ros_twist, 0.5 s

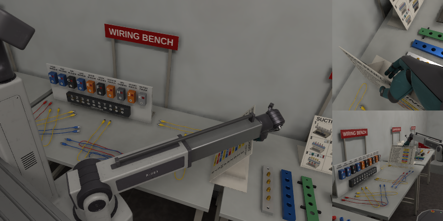R 825 -299 235, 21 81 -55, 44 -58 -69, 32, tips 15 24 121, 21 72 123, 4 71 123, -12 72 119, -28 76 107. Base. Camera -271 -493 1047, 68 45 -58, 59 -81 6

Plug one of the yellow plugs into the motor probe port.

twist: {linear: {x: 0.009, y: -0.028, z: 0.076}, angular: {x: 0.00, y: 0.00, z: 0.00}}
gripper: {position: 0.033}
thumb: {thumb_x: 0.000, thumb_y: 0.000, thumb_z: 0.000}
index: {index_x: 0.000, index_y: 0.000, index_z: 0.000}
middle: {middle_x: 0.000, middle_y: 0.000, middle_z: 0.000}
ring: {ring_x: 0.000, ring_y: 0.000, ring_z: 0.000}
little: {little_x: 0.000, little_y: 0.000, little_z: 0.000}
cmd_vel: {linear: {x: 0.000, y: 0.000}, angular: {z: 0.000}}
